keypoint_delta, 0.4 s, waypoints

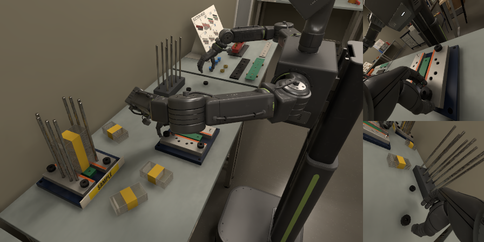R 144 603 1247, 0 100 0, -97 0 -25, 45, tips 13 11 105, 17 69 105, 3 69 105, -11 69 102, -23 71 91. L -55 638 748, 0 100 0, -93 0 -36, 38, tips 13 -14 105, 20 -65 105, 5 -64 105, -9 -34 55, -18 -33 50. Base. Camera 691, 0 61 79, 100 -1 0

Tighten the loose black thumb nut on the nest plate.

R500500499505499502496499500t500500500i500500500m500500500r500501500l500500500 L501500501524500470473500529t500500500i500500500m500500500r500500500l500500500 B500500500
